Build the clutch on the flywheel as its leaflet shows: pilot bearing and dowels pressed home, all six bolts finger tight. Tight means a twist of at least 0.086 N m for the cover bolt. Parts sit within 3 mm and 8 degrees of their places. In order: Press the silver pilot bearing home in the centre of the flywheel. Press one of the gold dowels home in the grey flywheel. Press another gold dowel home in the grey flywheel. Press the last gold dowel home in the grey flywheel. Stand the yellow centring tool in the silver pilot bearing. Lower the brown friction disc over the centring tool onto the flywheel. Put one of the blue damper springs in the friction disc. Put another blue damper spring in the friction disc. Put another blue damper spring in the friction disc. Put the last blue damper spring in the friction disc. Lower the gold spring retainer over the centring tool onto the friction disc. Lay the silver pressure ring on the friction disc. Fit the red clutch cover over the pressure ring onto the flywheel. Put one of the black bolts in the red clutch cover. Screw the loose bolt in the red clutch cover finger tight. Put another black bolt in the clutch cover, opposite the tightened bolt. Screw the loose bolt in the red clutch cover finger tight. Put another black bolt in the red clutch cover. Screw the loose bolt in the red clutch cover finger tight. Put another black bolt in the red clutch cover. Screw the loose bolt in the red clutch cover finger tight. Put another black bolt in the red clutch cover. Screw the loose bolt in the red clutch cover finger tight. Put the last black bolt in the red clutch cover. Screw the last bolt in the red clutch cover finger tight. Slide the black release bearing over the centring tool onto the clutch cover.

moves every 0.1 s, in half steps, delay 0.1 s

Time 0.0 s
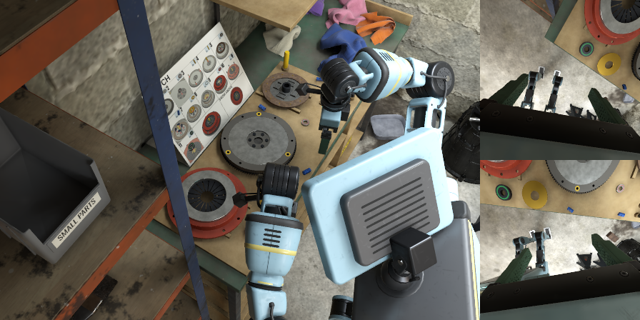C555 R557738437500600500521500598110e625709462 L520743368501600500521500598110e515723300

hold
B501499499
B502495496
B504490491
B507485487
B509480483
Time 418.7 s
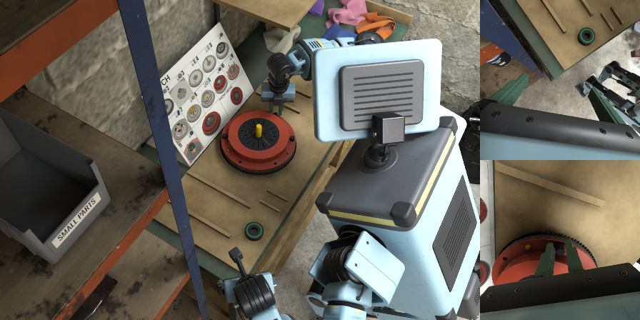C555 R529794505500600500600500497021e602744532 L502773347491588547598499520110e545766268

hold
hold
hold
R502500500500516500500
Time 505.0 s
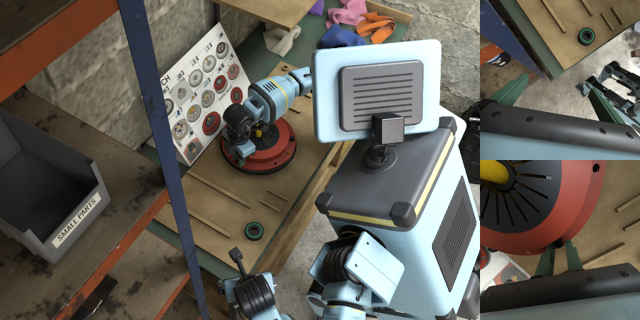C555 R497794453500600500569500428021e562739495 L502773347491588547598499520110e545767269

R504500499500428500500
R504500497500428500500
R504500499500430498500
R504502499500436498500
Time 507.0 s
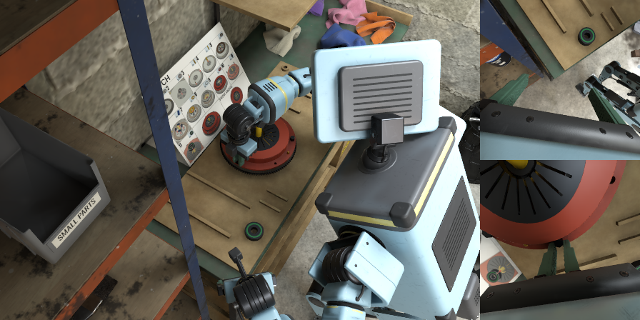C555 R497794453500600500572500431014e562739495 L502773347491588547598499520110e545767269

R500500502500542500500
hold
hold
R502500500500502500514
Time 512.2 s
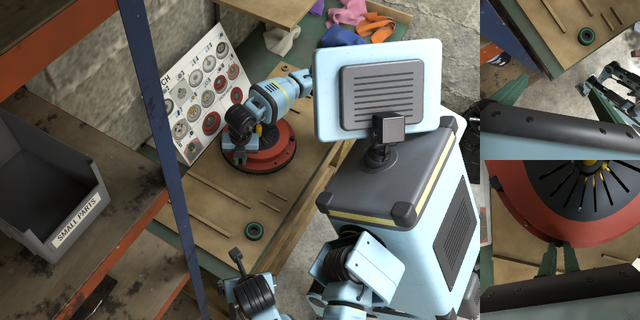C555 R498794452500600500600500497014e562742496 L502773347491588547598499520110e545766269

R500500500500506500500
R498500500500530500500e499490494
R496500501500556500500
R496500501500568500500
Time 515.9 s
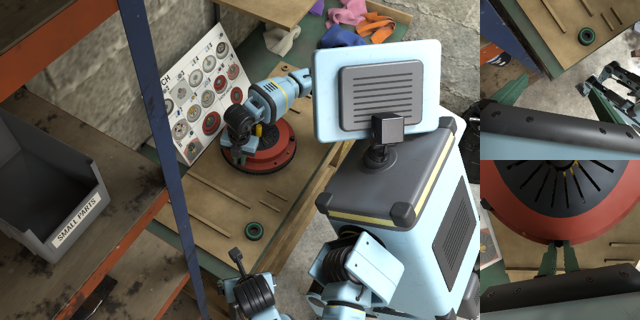C555 R498794453500600500593500464014e562741496 L502773347491588547598499520110e545767269

R498500502500572500500
R498500502500570500500
R498500502500564500500
R500500500500540500500
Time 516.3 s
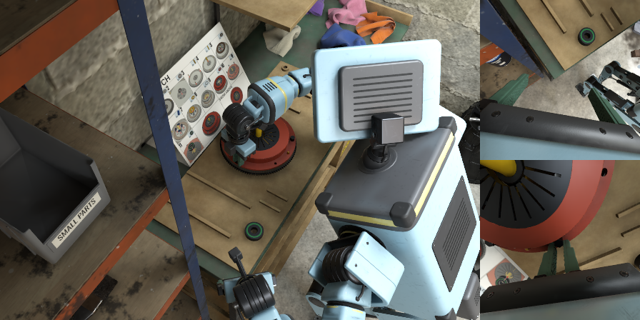C555 R497794453500600500562500422014e562740495 L502773347491588547598499520110e545767269

hold
R502500500500502500500
hold
hold
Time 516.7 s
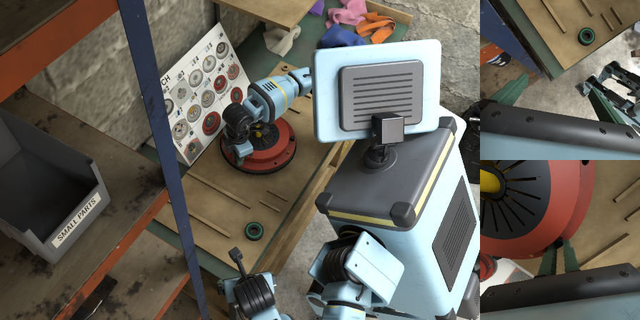C555 R497794454500600500547500412014e562739495 L502773347491588547598499520110e545767269

R502500498502500500515
R502500498502500500507
hold
hold
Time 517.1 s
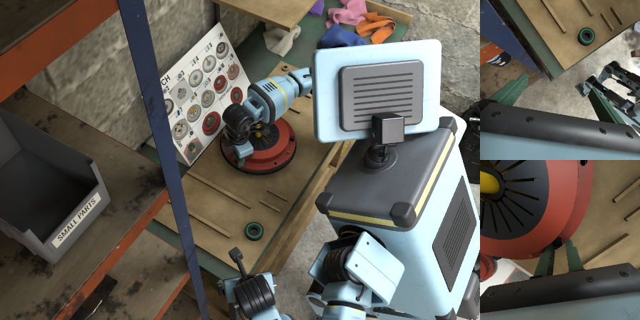C555 R497794453500600500547500412021e562739495 L502773347491588547598499520110e545767269

R500500500498484500500
R502500500498456500500
R504500497500436500500e500502502
R504500497500428500500e500498500
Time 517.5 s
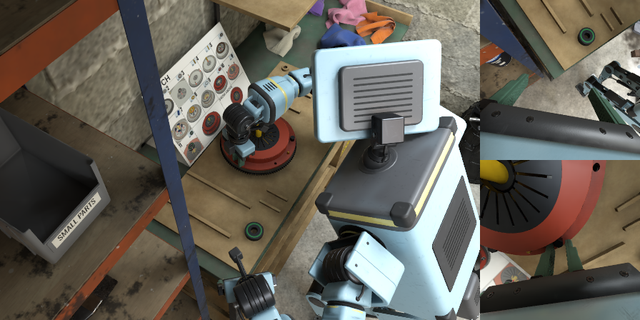C555 R497794453500600500564500423021e562740495 L502773347491588547598499520110e545767269

R504500497500428500500
R504500499500428500500
R504500499500428500500
R504500499500432500500
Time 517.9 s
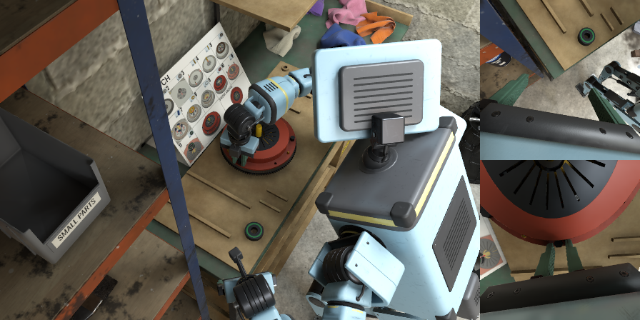C555 R498794453500600500594500467021e562740496 L502773347491588547598499520110e545767269

R504500499500448500500
R502500500500474500500
hold
hold
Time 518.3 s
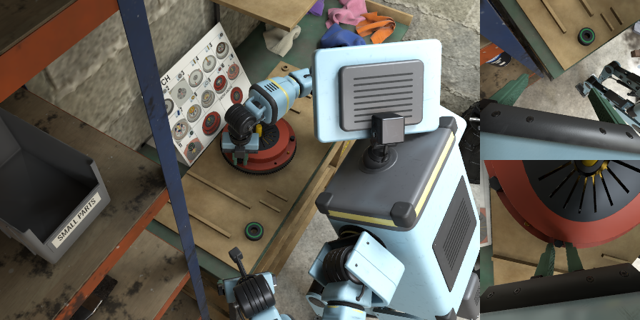C555 R498794452500600500600500497021e562741496 L502773347491588547598499520110e545767269

R500500500500500500479
hold
hold
hold
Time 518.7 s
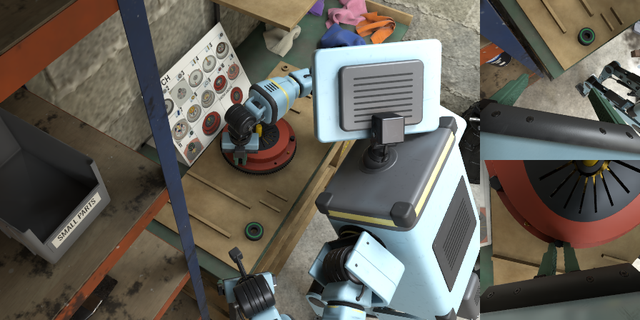C555 R498794452500600500600500497014e562741496 L502773347491588547598499520110e545767269

R500500500500506500500
R500500500500530500500
R498500500500556500500
R496498501500568500500
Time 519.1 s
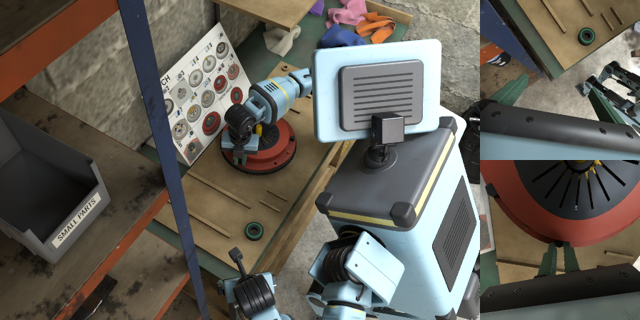C555 R498794452500600500598500483014e562741496 L502773347491588547598499520110e545767269

R496498501500572500500
R496498503500572500500
R498498502500572500500
R498498502500570500500e502488498
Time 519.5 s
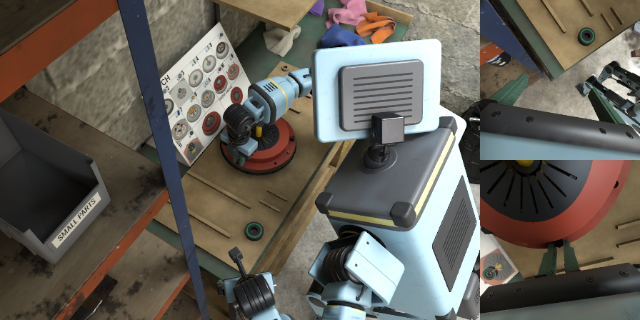C555 R497794453500600500576500435014e562740496 L502773347491588547598499520110e545767269

R498498502500564500500e501484496
R500498502500540500500e500494498
R502498500500514500515
R502498500500502500507
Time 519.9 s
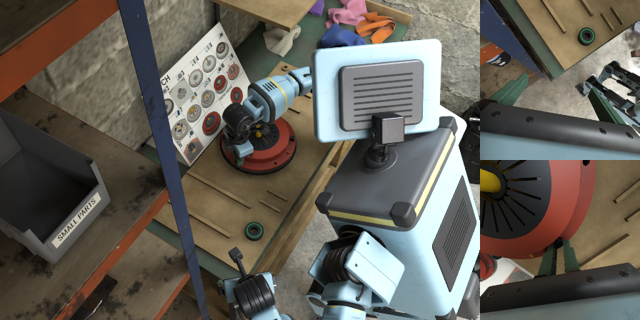C555 R497794454500600500547500412014e562738495 L502773347491588547598499520110e545767269

hold
hold
R500500500500494498500
R502500500500470500500
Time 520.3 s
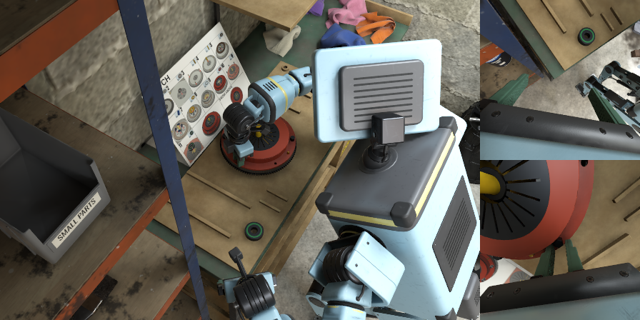C555 R497794454500600500548500412021e562739495 L502773347491588547598499520110e545767269

R502500498500444500500
R502500498500432500500
R503502495500428500500
R504502497500428500500
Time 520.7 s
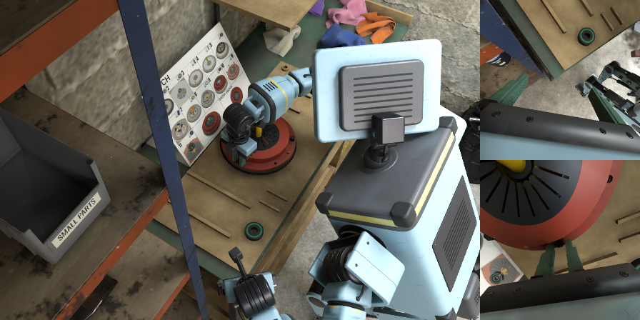C555 R497794453500600500578500438021e562740495 L502773347491588547598499520110e545767269

R504500499500428500500
R504500499500432500500
R504500497500438500500
R504500499500460500500
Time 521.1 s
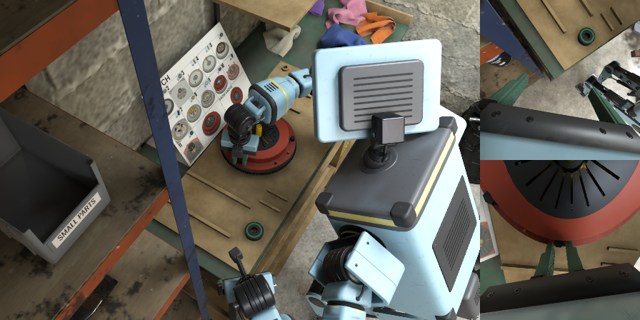C555 R498794452500600500599500485021e562741496 L502773347491588547598499520110e545767269

hold
R500502500500498500500
hold
R500500500500500500479
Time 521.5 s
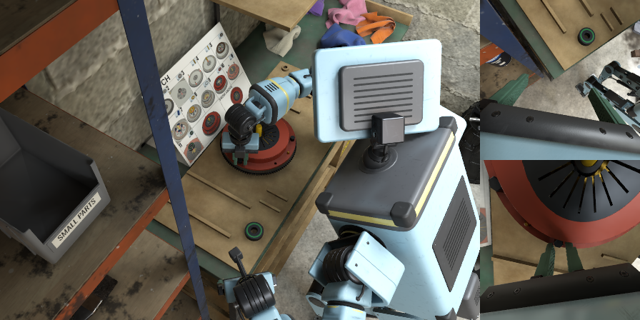C555 R499794452500600500600500497021e562742497 L502773347491588547598499520110e545767269

R500500500
hold
hold
R500500500500516500500
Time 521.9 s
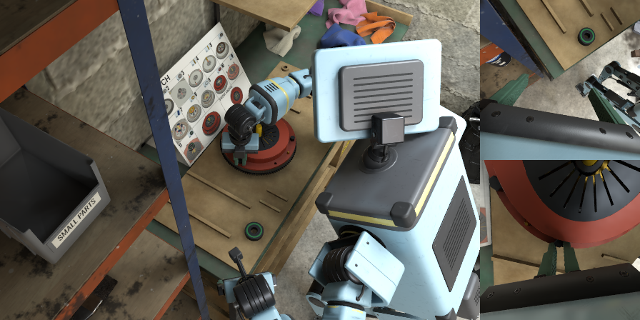C555 R498794452500600500600500497014e562742496 L502773347491588547598499520110e545767269

R498500500500544500500e499490496
R498500502500564500500e502486498
R498500502500570500500
R498500502500572500500
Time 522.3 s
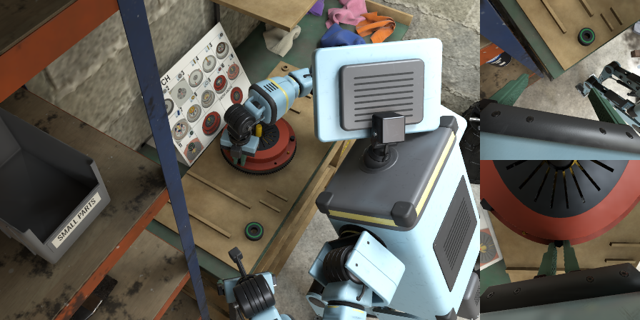C555 R498794453500600500593500464014e562740496 L502773347491588547598499520110e545766268

R498500502500572498500
R498500502500572498500
R501500504500570500500
R500498502500554500500
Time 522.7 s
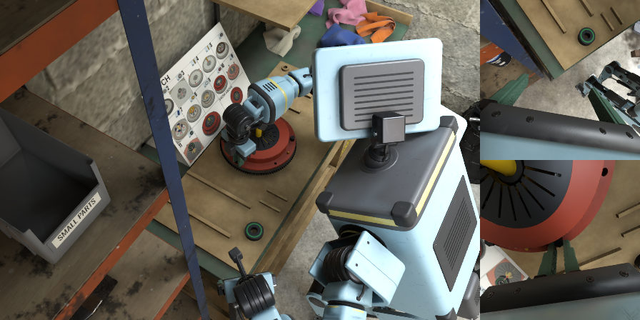C555 R497795453500600500562500422014e562739495 L502773347491588547598499520110e545766268

R502500502500526498500
hold
hold
R504500499502500498514
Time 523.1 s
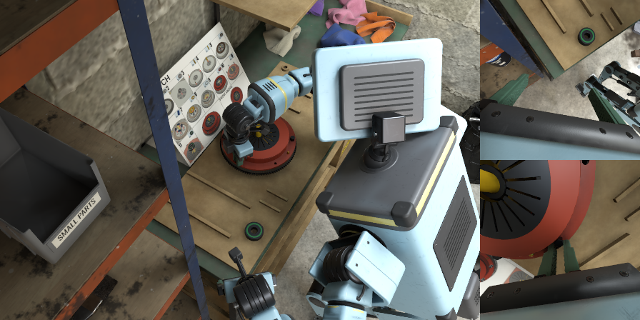C555 R497795454500600500547500412014e562739495 L502773347491588547598499520110e545766268

R504500499502500498507
hold
hold
hold
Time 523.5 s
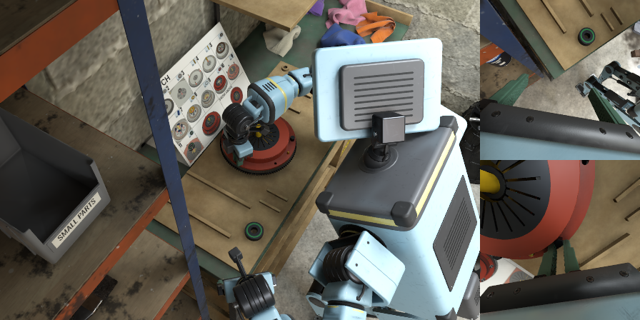C555 R497795454500600500547500412014e562739495 L502773347491588547598499520110e545766268

hold
R500500500500494500500
R500500498500470500500
R501500496500444500500
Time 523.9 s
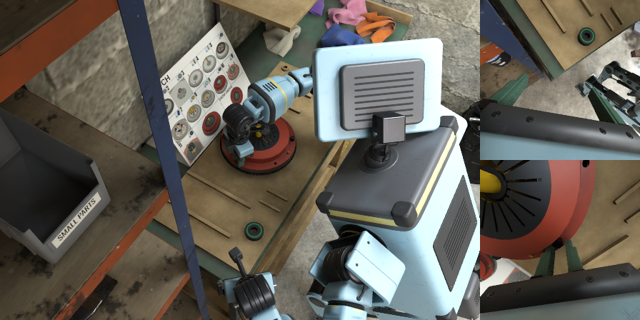C555 R497794454500600500550500414021e562739495 L502773347491588547598499520110e545766268

R503500495500432500500
R504500497500428500500
R504500499500428500500
R504500499500428500500
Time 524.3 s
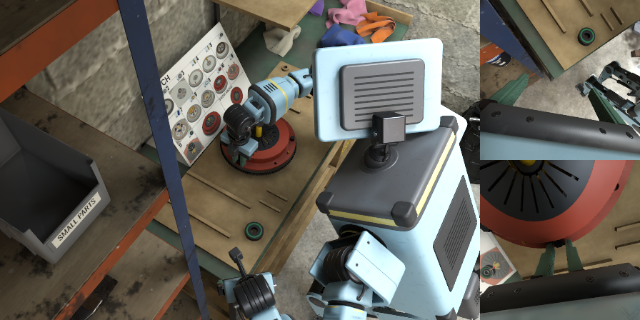C555 R498795453500600501586500449021e562740495 L502773347491588547598499520110e545766268

R504500499500430500500
R504498499500436500500
R502500500500460500500
hold
